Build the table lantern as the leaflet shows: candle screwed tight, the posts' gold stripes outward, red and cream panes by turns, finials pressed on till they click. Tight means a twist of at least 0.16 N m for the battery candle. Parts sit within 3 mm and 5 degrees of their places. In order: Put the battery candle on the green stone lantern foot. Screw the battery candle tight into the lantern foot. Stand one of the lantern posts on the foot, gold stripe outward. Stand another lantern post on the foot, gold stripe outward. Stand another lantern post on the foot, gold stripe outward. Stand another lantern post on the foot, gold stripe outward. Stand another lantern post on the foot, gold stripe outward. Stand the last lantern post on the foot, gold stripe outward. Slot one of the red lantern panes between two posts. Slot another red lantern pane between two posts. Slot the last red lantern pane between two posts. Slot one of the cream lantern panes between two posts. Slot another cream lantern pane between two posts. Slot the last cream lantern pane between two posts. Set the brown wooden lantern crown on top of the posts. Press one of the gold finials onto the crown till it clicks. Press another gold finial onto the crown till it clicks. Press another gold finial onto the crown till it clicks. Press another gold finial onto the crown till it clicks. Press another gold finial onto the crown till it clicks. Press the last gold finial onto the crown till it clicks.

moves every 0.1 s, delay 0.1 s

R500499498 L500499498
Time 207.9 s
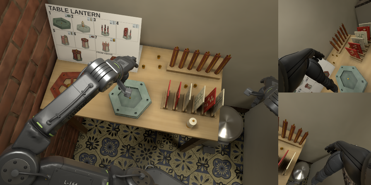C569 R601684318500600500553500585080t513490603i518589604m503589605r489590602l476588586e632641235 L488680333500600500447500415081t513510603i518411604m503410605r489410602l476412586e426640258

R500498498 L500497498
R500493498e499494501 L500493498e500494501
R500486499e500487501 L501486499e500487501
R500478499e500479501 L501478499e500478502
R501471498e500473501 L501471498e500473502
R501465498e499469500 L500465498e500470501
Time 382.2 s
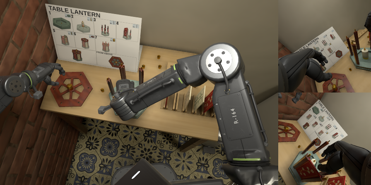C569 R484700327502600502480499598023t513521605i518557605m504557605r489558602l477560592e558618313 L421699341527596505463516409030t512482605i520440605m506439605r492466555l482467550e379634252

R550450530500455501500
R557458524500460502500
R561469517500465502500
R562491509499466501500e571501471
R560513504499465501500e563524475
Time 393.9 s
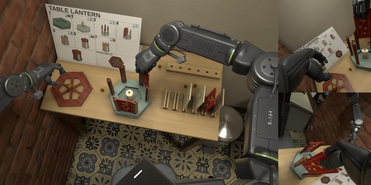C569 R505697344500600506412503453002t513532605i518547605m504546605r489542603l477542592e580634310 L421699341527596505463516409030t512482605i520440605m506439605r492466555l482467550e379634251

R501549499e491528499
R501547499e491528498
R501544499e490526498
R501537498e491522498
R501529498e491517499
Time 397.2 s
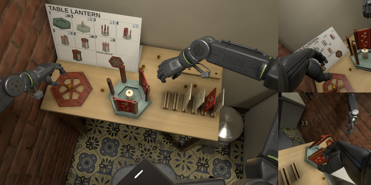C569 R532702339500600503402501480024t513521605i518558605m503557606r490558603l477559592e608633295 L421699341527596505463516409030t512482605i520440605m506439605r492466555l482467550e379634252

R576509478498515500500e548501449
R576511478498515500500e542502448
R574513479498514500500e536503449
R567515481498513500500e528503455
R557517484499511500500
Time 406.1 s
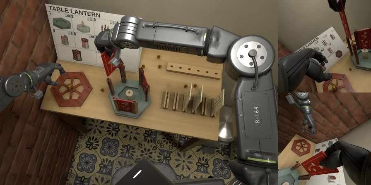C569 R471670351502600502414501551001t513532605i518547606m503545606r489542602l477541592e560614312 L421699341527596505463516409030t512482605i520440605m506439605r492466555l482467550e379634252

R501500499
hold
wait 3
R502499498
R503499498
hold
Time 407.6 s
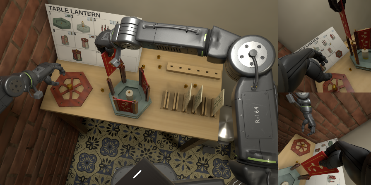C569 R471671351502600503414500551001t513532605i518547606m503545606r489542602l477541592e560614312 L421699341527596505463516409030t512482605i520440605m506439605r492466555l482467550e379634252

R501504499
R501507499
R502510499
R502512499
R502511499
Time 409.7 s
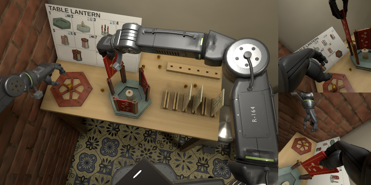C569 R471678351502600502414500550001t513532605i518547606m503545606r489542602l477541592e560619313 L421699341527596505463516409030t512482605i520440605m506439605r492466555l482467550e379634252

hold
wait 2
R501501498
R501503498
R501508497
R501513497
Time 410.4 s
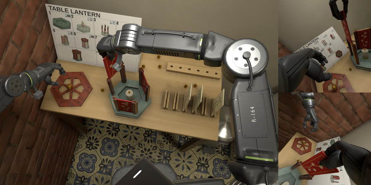C569 R471679351502600502414500550001t513532605i518547606m503545606r489542602l477541592e559619313 L421699341527596505463516409030t512482605i520440605m506439605r492466555l482467550e379634252

R501519497e496509501
R501525497e495511501
R501531498e495515501
R501537498e492521502
R501542498e493523501
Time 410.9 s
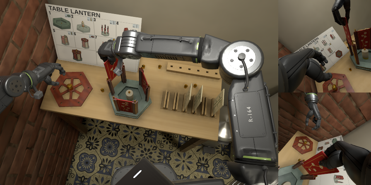C569 R471688351502600502414501550001t513532605i518547606m503545606r489542602l477541592e558624313 L421699341527596505463516409030t512482605i520440605m506439605r492466555l482467550e379634251

R502546498
R502548499
R502549499
R501547499
R501544498
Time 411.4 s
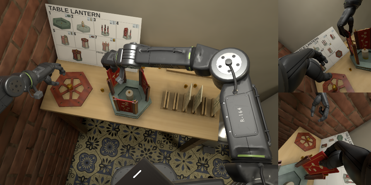C569 R471706351502600502414501550001t513532605i518547606m503545606r489542602l477541592e555635313 L421699341527596505463516409030t512482605i520440605m506439605r492466555l482467550e379634251

R501536498e490523497
R501528498e492518497
R501519499e492513498
R501513498t499504499e495509498
Rt500501500i500499500m500499500
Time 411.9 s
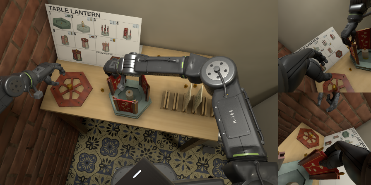C569 R471719351502600502414501550001t513532605i518547606m503545606r489542602l477541592e552642313 L421699341527596505463516409030t512482605i520440605m506439605r492466555l482467550e379634251

Rt500499500i500501500m500501500r500501500l500501500
Rt500499500i500501500m500502500r500502500l500502500
Rt500498500i500502500m500503500r500503500l500503500
Rt500497500i500503500m500503500r500503500l500503500
Rt500494500i500506500m500506500r500507500l500506500
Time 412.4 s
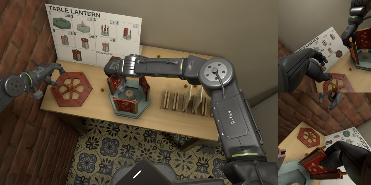C569 R471720351502600502414500550005t513530605i518549606m503547606r489544602l477543592e552642312 L421699341527596505463516409030t512482605i520440605m506439605r492466555l482467550e379634252

Rt500491499i500510499m500510499r500508500l499515500
Ri500507499r500512500l500512500
Rm500506500r500508500l500507500
Rr500505500l500505499
hold
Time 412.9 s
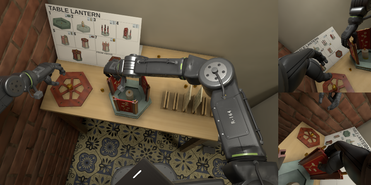C569 R471720351502600502414500550023t513521604i518558605m503557605r489557602l477557592e552642312 L421699341527596505463516409030t512482605i520440605m506439605r492466555l482467550e379634252

hold
Rl500501500
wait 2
R502493499
R502486499
R502475499
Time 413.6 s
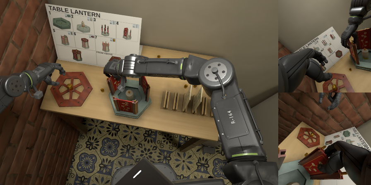C569 R471719351502600502414500550024t513521604i518558605m503558605r489558602l477560591e553641313 L421699341527596505463516409030t512482605i520440605m506439605r492466555l482467550e379634252

R504467498
R510464496500499500500
R520465494500498500500e525475502
R536472490499496501500e537476501
R551480487499494501500
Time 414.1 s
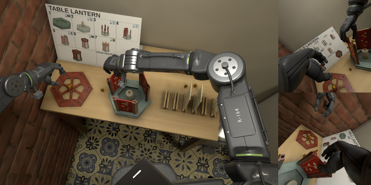C569 R474708350502600503413500549024t513521604i518558605m503558605r489558602l477560591e560633313 L421699341527596505463516409030t512482605i520440605m506439605r492466555l482467550e379634252

R563488484499492501500
R571493483499490500500
R575498482499489500500
R577500483499488500500e566497478 Le501501503
R577502483499487500500
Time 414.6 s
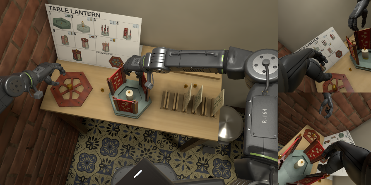C569 R495704345501600503409500541024t513521604i518558605m503558605r489558602l477560591e580629310 L421699341527596505463516409030t512482605i520440605m506439605r492466555l482467550e379634252

R577503483498486500500
R577505482498486500500
R577506481498487500500
R576507480499488500500
R574509479499489500500e546511457
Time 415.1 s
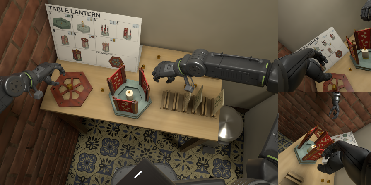C569 R527705338500600501403500523024t513521604i518558605m503558605r489558602l477560591e609632294 L421699341527596505463516409030t512482605i520440605m506439605r492466555l482467550e379634251

R567512480499491500500e537510461
R557513483499492500500e528509467
R541514487499494500500e519507476
R527513491e510507486
R514510495e503503496
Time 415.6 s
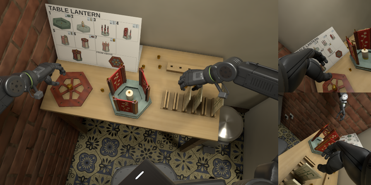C569 R549709331499600501401499512024t513521604i518558605m503558605r489558602l477560591e620636281 L421699341527596505463516409030t512482605i520440605m506439605r492466555l482467550e379634252

Re500502500
R503502498
hold
hold
hold
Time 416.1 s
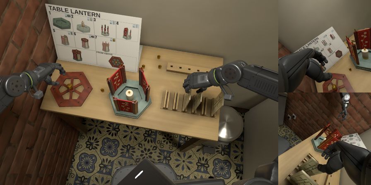C569 R552711331500600500401500511024t513521604i518558605m503558605r489558602l477560591e620636281 L421699341527596505463516409030t512482605i520440605m506439605r492466555l482467550e379635251

hold
hold
R499500500
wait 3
R500499499
hold
hold
R500504499
R500511499
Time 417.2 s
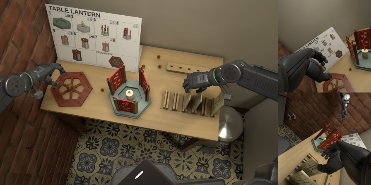C569 R551712331500600500401500511024t513521604i518558605m503558605r489558602l477560591e620636281 L421699341527596505463516409030t512482605i520440605m506439605r492466555l482467550e379635251

R500521499500499500500
R500528499
R501531499
R500531498
R501525498
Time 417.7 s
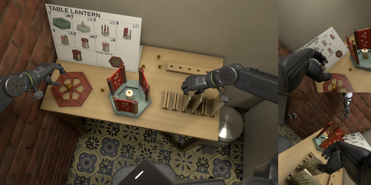C569 R551720331500600500401500510024t513521604i518558605m503558605r489558602l477560591e618641283 L421699341527596505463516409030t512482605i520440605m506439605r492466555l482467550e379635251

R500518498
R500510499
hold
hold
Rt500503500i500499500m500497500r500497500l500497500
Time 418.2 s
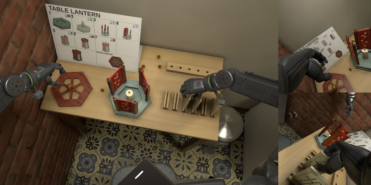C569 R551726331500600500401500510024t513521604i518558605m503558605r489558602l477560591e617643284 L421699341527596505463516409030t512482605i520440605m506439605r492466555l482467550e379635251

Rt500505500i500496500m500494500r500495500l500495500
Rr500495500l500495500
Rt499504500i500496501m500494500r500495500l500495500
Rt499504500i500496500m500494500r500495500l500495500
Rt500504500i500495500m500494500r500495500l500495500
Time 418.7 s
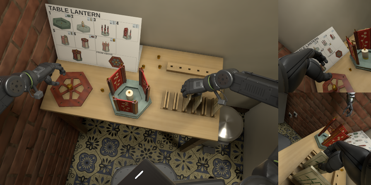C569 R551726331500600500401500510013t513526604i518554606m503551606r489552602l476554592e617643284 L421699341527596505463516409030t512482605i520440605m506439605r492466555l482467550e379635251

Rt500504500i500494500m500494500r500495500l500495500
Rt500504500m500494500r500495500l501495500
Rt500504500i499495500r500495500l501495500
Ri499494500m500498499r500496500l500496500
Rt500503499i500498499m500498499r500494500l500494500
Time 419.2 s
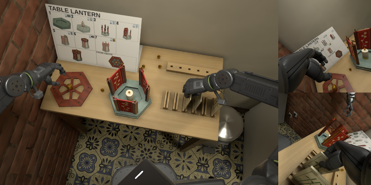C569 R551726331500600500401500510002t513530605i518546606m503544606r489544602l477546592e617643284 L421699341527596505463516409030t512482605i520440605m506439605r492466555l482467550e379635251

Rt500502499
Ri500501499
hold
Rr501499499
R501497499
R501494499
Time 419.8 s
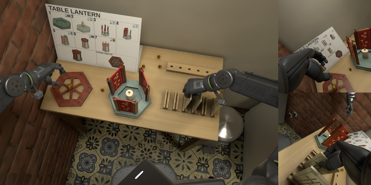C569 R551726331500600500401500510002t513530605i517546605m503543606r489541603l477541592e617643284 L421699341527596505463516409030t512482605i520440605m506439605r492466555l482467550e379635251

R501489499
R500485499
R500482499e502489500
R500481498
R500483499
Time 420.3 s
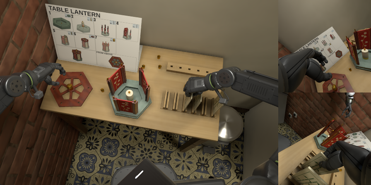C569 R551722331500600500401500510002t513530605i517546605m503543606r490541603l477541592e618640283 L421699341527596505463516409030t512482605i520440605m506439605r492466555l482467550e379635251

R500487499
R500492499
Rt500503499i500499500m501500500
hold
hold
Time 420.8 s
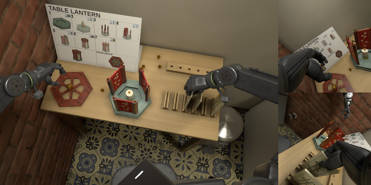C569 R551718331500600500401500510001t513530605i518546605m503543606r490540602l477541592e618639283 L421699341527596505463516409030t512482605i520440605m506439605r492466555l482467550e379635251

hold
R495491498500501500500
R487482497500503500500
R476468496500506500500
R466457495501508501500
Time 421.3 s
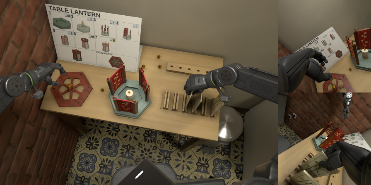C569 R549715331500600500401500512001t513531604i518546606m504543606r490540602l477541592e618637283 L421699341527596505463516409030t512482605i520440605m506439605r492466555l482467550e379635251

R457447495501510501500
R451441494501512501500e488468515
R448438493500513501500e484465518
R446438493500513501500e477464522
R444439493500513501500
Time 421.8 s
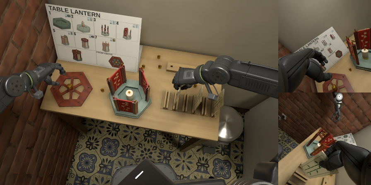C569 R532695330499600501403499526001t513531604i518546606m504543606r490540602l477541592e614625288 L421699341527596505463516409030t512482605i520440605m506439605r492466555l482467550e379634252

R442442492500513501500
R440447492501512501500
R439453492501511501500
R444464493501510501500e454474525
R452476494501508501500e459481521
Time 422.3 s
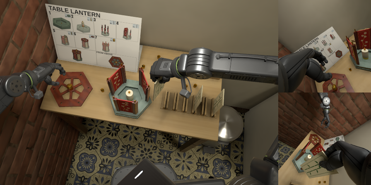C569 R509674328500600502409499541001t513531604i518546606m504543606r490540602l477541592e600613299 L421699341527596505463516409030t512482605i520440605m506439605r492466555l482467550e379634251

R467488495e470488514
R480496496500503501500e481495509
R491500498e490499505
R498501498500501501500e495502503
Re498501501
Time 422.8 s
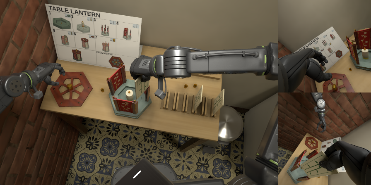C569 R498670327499600502411498546001t513531604i518546606m504543606r490540602l477541592e592610303 L421699341527596505463516409030t512482605i520440605m506439605r492466555l482467550e379634251

hold
hold
hold
hold
hold
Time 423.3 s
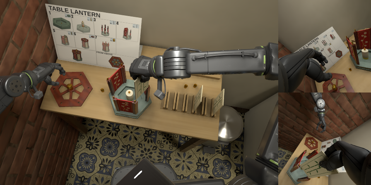C569 R498670327499600503412498547001t513531604i518546606m504543606r490540602l477541592e592610303 L421699341527596505463516409030t512482605i520440605m506439605r492466555l482467550e379635251

hold
R502499499
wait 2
R502500498501500501500
R502501498502499501500
hold
R502501499502499500500
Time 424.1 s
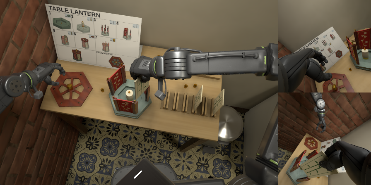C569 R498671327498600504411497546001t513531604i518546606m504543606r490540602l477541592e592610302 L421699341527596505463516409030t512482605i520440605m506439605r492466555l482467550e379635251

R502504499
R502507499501500500500
R501511498
R501512499
R501512499
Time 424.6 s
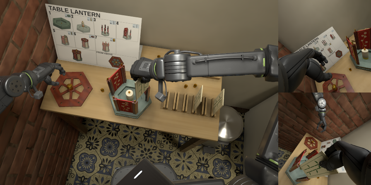C569 R498673327498600505411496546001t513531604i518546606m504543606r490540602l477541592e592611303 L421699341527596505463516409030t512482605i520440605m506439605r492466555l482467550e379635251

R501510499
R501507499
R501505499
hold
hold
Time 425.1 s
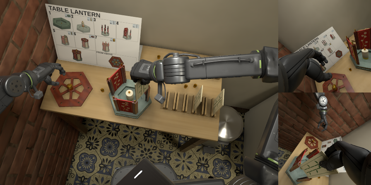C569 R498677327498600505411496546001t513531604i518546606m504543606r490540602l477541592e592614303 L421699341527596505463516409030t512482605i520440605m506439605r492466555l482467550e379635251

hold
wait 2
R500500499
R500501499
hold
R501502498
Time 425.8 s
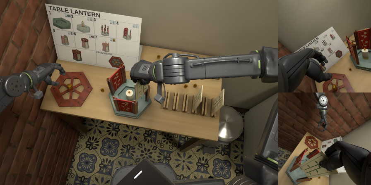C569 R498677327498600505411496546001t513531604i518546606m504543606r490540602l477541592e592614304 L421699341527596505463516409030t512482605i520440605m506439605r492466555l482467550e379635251

R501502498
R501503498
R501503499
hold
hold
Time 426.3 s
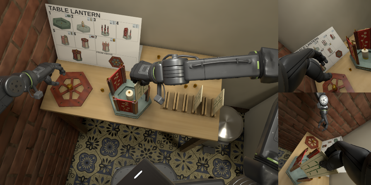C569 R498678327498600505411496546001t513531604i518546606m504543606r490540602l477541592e592615304 L421699341527596505463516409030t512482605i520440605m506439605r492466555l482467550e379635251

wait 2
R502501498
R502504498
R502508499
R502513499
R501519499
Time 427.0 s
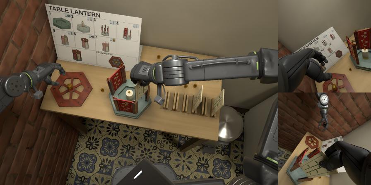C569 R498680327498600505411496546001t513531604i518546606m504543606r490540602l477541592e592617304 L421699341527596505463516409030t512482605i520440605m506439605r492466555l482467550e379635251

R501525499
R501532499e496519505
R502538499e495523505
R502543499e494527505
R502546498
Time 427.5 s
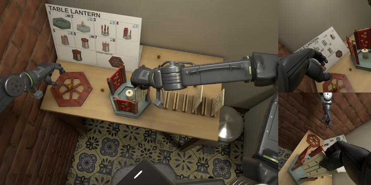C569 R498691327498600505411496546001t513531604i518546606m504543606r490540602l477541592e590624306 L421699341527596505463516409030t512482605i520440605m506439605r492466555l482467550e379634251

R501548498
R501549499
R501548499
R501544499
R501537499
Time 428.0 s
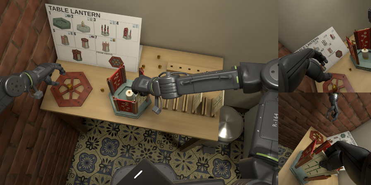C569 R498708327498600505411496546001t513531604i518547606m504543606r490540602l477541592e589635307 L421699341527596505463516409030t512482605i520440605m506439605r492466555l482467550e379634251

R501529498
R501519498
R501512498t500501499
R501506499t500501500i500499500
Rt500499500i500501500m500501500r500501500l500501500
